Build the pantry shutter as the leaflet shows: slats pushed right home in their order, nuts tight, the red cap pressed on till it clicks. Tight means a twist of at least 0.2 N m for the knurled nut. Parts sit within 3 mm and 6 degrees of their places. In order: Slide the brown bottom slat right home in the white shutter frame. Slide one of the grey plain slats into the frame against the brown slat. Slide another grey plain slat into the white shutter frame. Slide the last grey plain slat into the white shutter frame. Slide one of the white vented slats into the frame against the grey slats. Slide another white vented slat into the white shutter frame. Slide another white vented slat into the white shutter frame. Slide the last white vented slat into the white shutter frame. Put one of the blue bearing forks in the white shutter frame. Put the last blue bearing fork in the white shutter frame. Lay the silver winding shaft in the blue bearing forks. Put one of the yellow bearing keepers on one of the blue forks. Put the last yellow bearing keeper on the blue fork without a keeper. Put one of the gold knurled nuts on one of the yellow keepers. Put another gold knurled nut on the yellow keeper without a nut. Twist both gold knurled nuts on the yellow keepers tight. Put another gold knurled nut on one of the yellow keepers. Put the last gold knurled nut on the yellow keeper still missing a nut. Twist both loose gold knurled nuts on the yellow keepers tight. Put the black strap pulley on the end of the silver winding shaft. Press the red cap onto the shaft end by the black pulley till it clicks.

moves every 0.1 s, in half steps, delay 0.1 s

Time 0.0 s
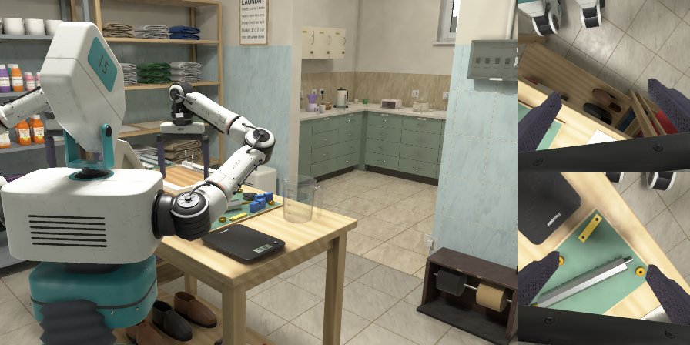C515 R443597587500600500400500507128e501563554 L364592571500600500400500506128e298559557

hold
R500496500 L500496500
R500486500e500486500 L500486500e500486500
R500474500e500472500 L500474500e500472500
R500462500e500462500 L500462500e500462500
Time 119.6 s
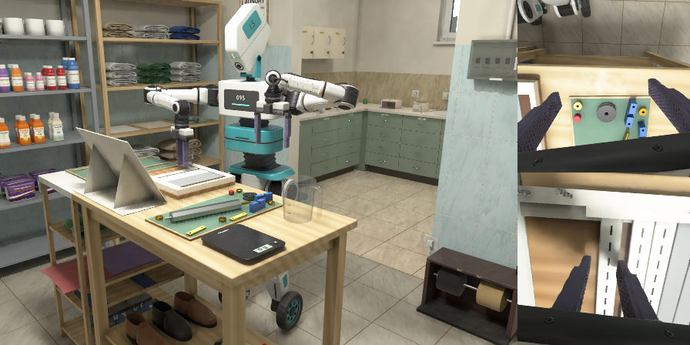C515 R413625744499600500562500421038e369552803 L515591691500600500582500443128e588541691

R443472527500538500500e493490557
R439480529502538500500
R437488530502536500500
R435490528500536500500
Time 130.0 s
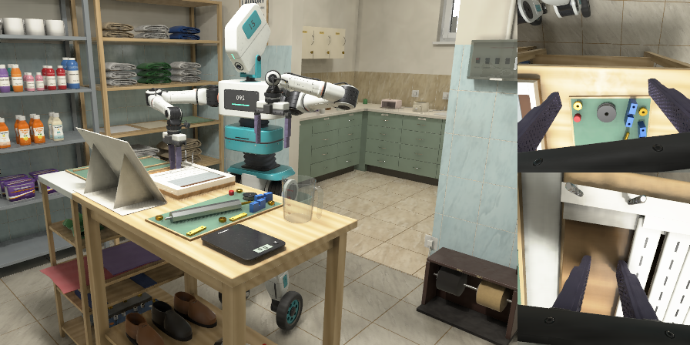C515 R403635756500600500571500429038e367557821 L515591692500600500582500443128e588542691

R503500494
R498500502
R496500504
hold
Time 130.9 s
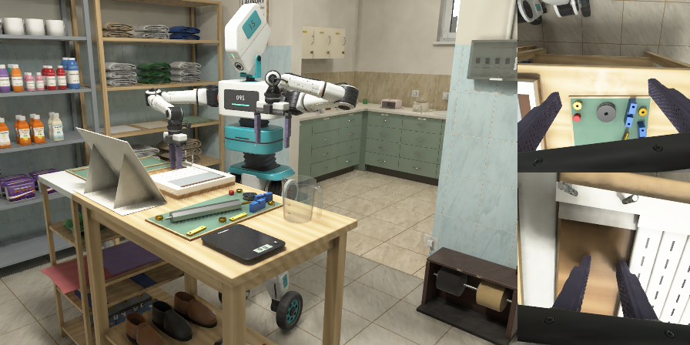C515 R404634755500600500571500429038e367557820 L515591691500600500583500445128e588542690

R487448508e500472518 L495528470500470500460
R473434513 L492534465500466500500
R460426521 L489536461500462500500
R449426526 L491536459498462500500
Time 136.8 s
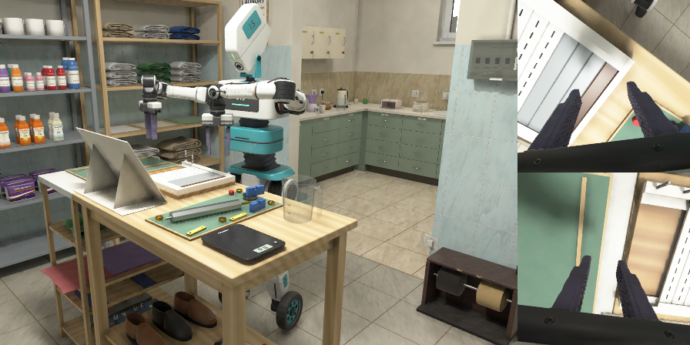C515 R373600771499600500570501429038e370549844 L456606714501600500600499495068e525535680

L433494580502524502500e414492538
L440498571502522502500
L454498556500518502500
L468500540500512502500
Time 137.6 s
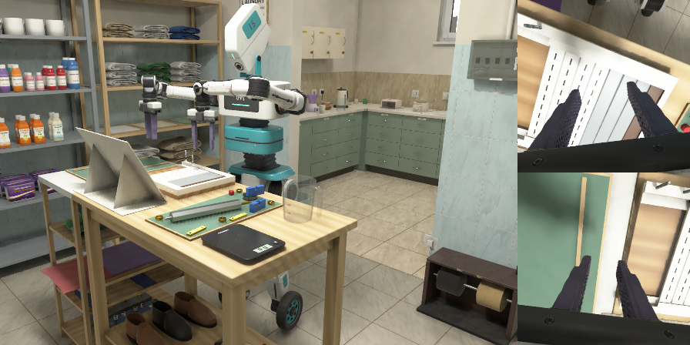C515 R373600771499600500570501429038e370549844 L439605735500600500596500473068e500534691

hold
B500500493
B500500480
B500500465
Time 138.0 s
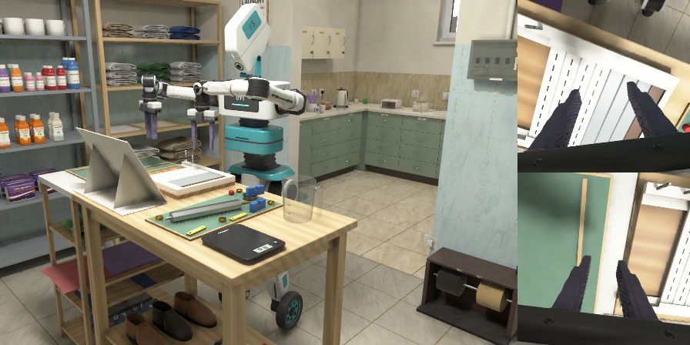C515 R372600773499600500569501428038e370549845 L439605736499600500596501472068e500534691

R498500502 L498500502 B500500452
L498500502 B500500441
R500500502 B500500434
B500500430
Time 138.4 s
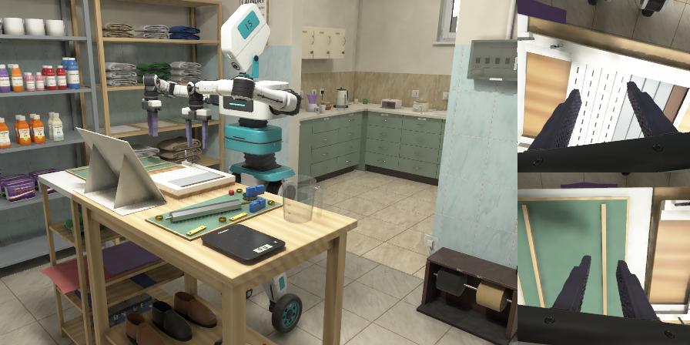C515 R370600793499600500557501418038e378549863 L429605746500600500590500457068e485534692

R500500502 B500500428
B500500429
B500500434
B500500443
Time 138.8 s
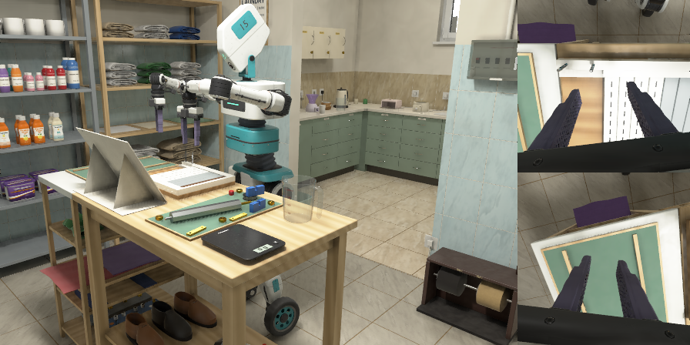C515 R372600822499600500538500407038e395549888 L420605763500600500579500439068e463534698

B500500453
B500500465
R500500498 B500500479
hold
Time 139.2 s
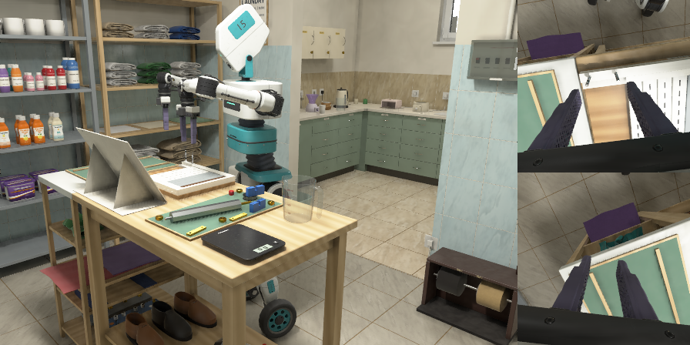C515 R377600839500600500525500403038e411549904 L416605774500600500570500429068e447534706

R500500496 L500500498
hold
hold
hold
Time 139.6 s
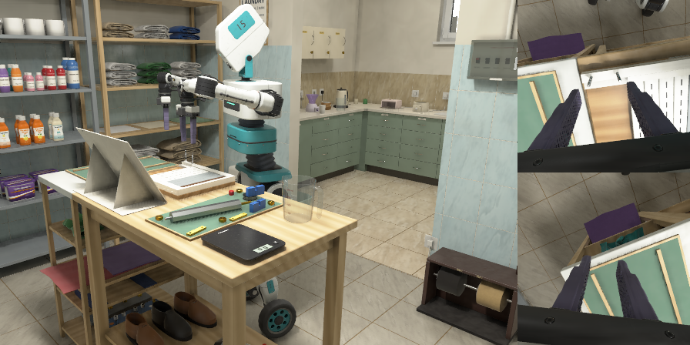C515 R377600838500600500525501403038e411549903 L416605774500600500570500429068e447534706

L506502479500494500500
L513506456500488500500
L520508433500480500500
L524508417500476500500
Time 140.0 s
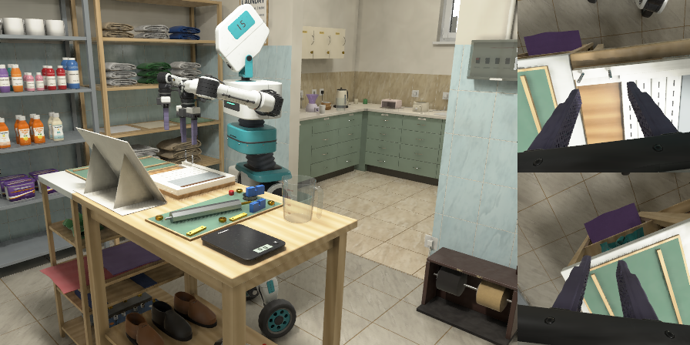C515 R377600839500600500525500403038e411549903 L418606768499600500574501433068e450534701

L529510402500472500500
L534512395500470498520e569504419
L538514395500470498500e578504422
L540512397498470498500
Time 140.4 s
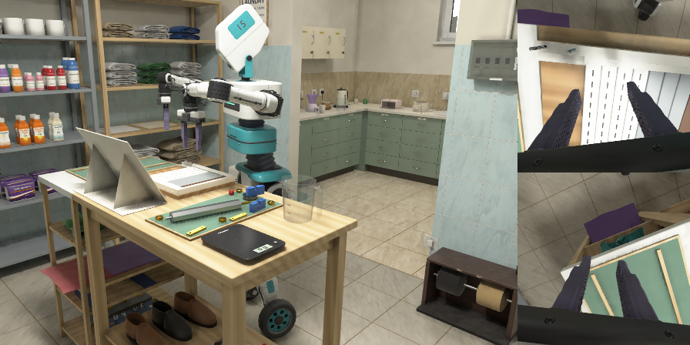C515 R377600839500600500525500403038e411549903 L425608746499600501587501451068e462536684

L544512398498468498500
L546512398500468500500
L553512399500470500500
L557514403498470498500
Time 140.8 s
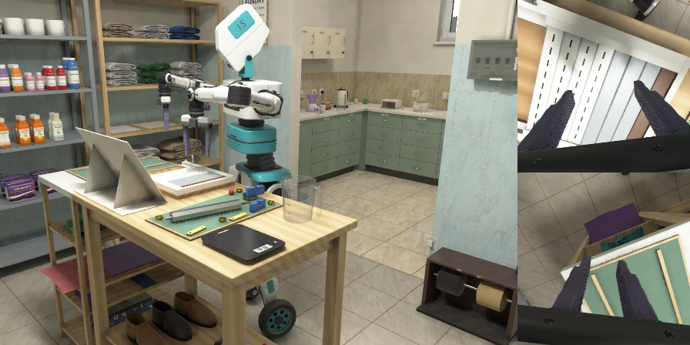C515 R377600839500600500525500403038e411549903 L435611724499600501596502473088e483539669

L562514408498470498500e607516469
L566512412498470498500e614518477
L570512413498468498500e615522487
L575512417500468498500
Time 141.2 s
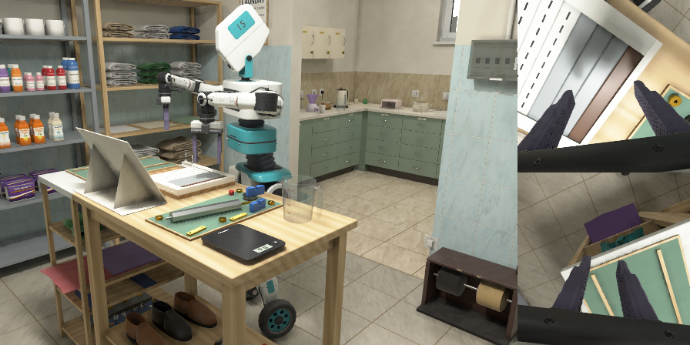C515 R377600839500600500525500403038e411549903 L449614704499600500600501496088e508544661

L577512420500470500500
L580512424498470498500
L584512428498470498500
L586512429498468498500
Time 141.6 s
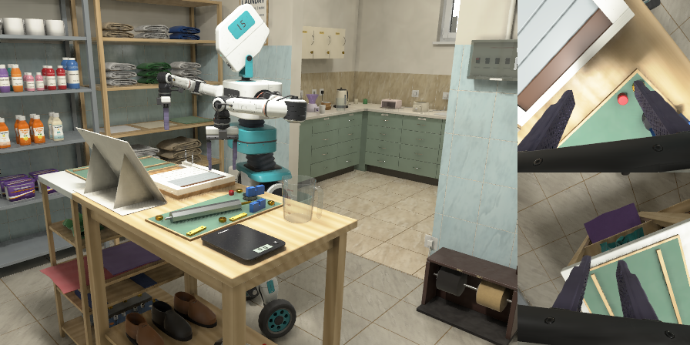C515 R377600839500600500525500403038e411549903 L466616687499600500598501519088e535551662

L591514433500468498500
L591512435500470498500e593536556
L586510440498472498500e583532557
L579510449498474498500e565526553
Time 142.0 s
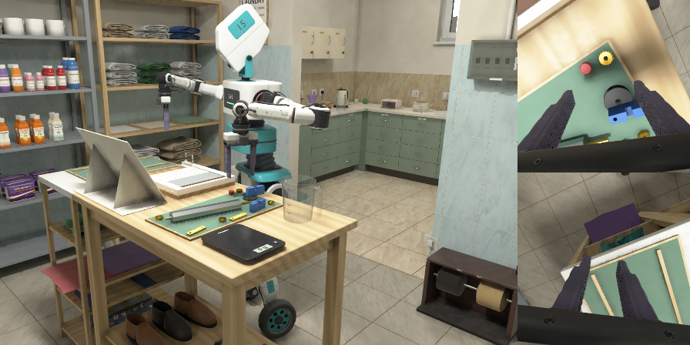C515 R377600839500600500525500403038e411549903 L486619672499600500591501542088e559559673

L564508458500478498500e547520543
L545506471500484500500
L524504483
L507502493498498498500
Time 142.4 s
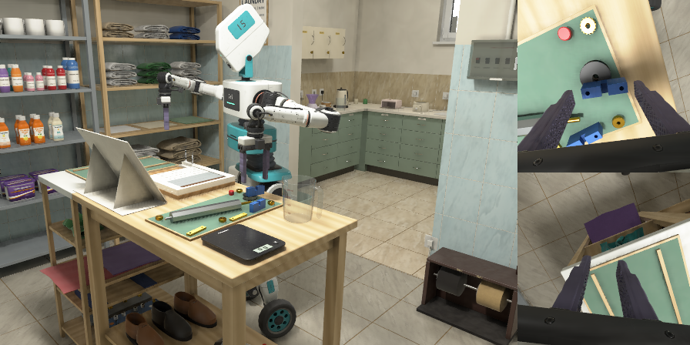C515 R377600839500600500525501403038e411549903 L498621664499600500584501554088e570564683

hold
hold
L500510500
L498524500
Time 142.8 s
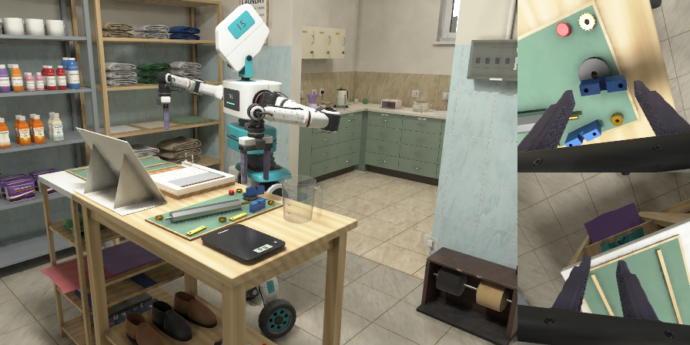C515 R377600839500600500525501403038e411549903 L498621664500600499584501555088e570564684

L498538500
L500546500
L500540500
L500530500500500500500
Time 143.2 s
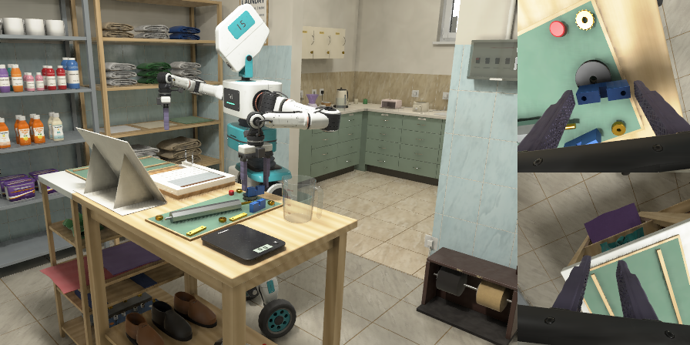C515 R377600839500600500525501403038e411549903 L498630664500600499584500555088e571563684

L500516500
hold
L500500500
L500500500500500500480
hold
L498500500
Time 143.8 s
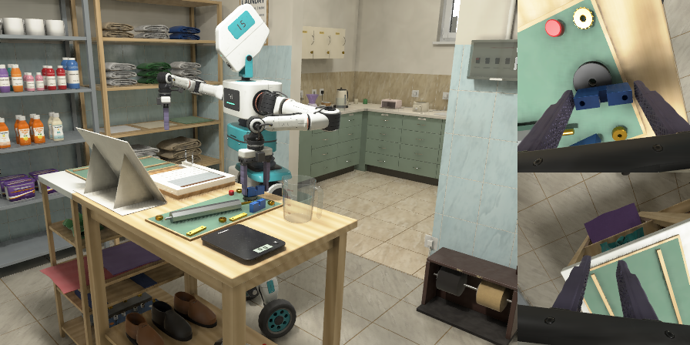C515 R377600839500600500525501403038e411549903 L498633664500600499584500555088e571563684

hold
L500500500
hold
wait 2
L500484500500500500490e500510502
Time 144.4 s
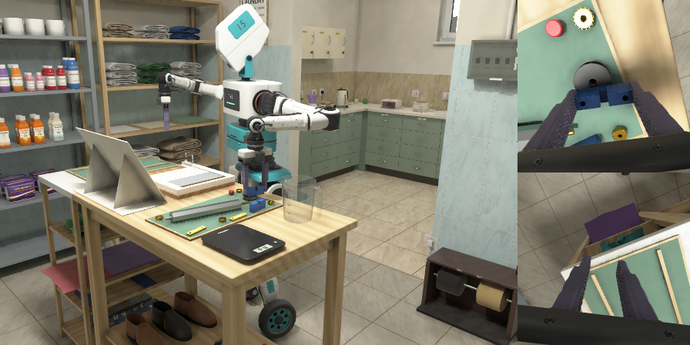C515 R377600839500600500525501403038e411549903 L498633664500600499584500555075e571562684

L496468502500502500500
L485458510500508500500
L470452520500516500500
L448452536500522500500
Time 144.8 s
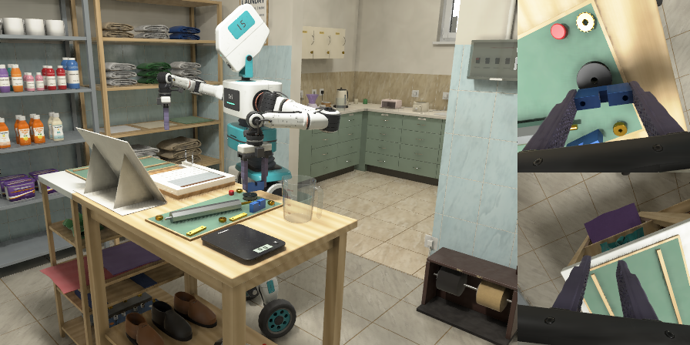C515 R377600839500600500525501403038e411549903 L497627665500600499585501552075e570563683

L429456551502526500500
L421462562502530500500
L417466566500530500500
L418472570500530500500
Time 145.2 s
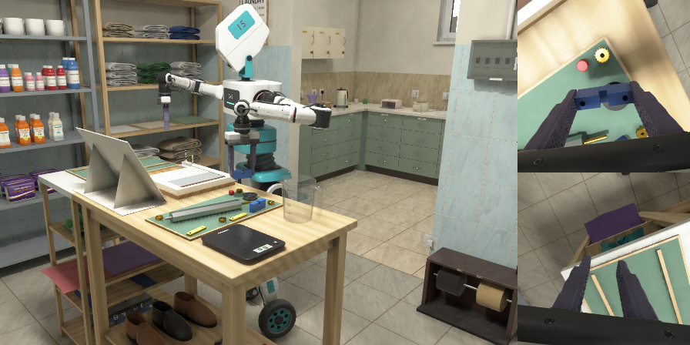C515 R377600839500600501525501403038e411549903 L483617675500600500594500535075e557559672

L418476572502530502500
L418480576502530502500
L421480578502530502500e381454478
L423482580500530500500
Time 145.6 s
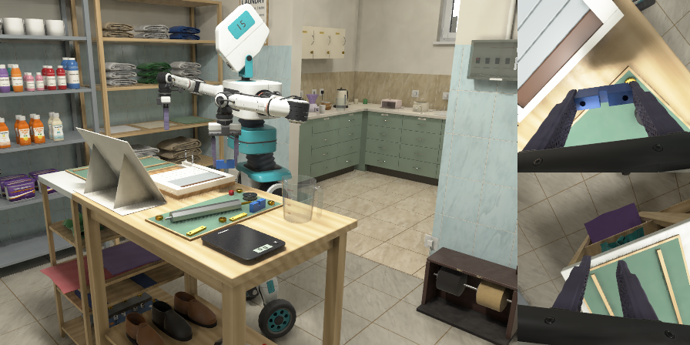C515 R377600839500600501525501403038e411549903 L465612691500600499599500513075e534551662

L423484580500530502500
L427486585502530502500
L430488587502530502500
L432490589502530502500e387470531
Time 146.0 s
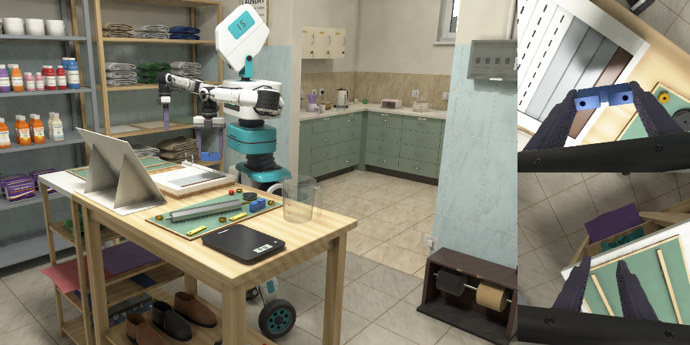C515 R377600839500600501525501403038e411549903 L448608709501600499599499490075e506541662

L434490592502530502500
L441490596500530502500
L445492597500530502500
L447496599502530502500
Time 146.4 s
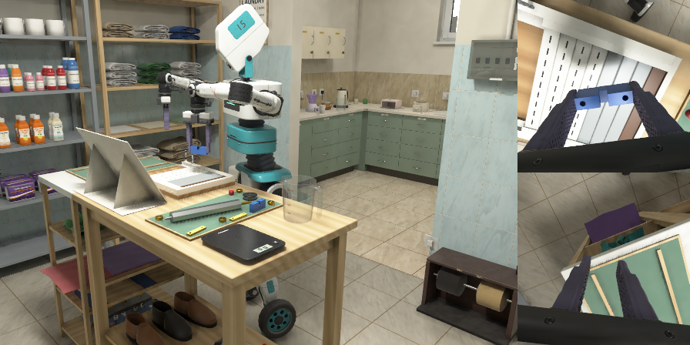C515 R377600839500600501525501403038e411549903 L434606729500600499594499467075e481536671

L451496600502530502500e415488568
L458496602500530502500e422488576
L460498603500530502500e429494579
L465500599502528502500e439500578
